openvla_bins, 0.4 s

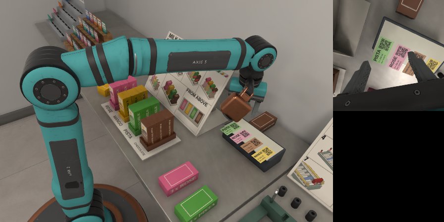R 263 0 835, 1 74 67, 94 22 -25, 72. Base. Camera 694, 0 -77 -64

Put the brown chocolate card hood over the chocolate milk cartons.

164 123 147 129 171 163 167 128 128 128
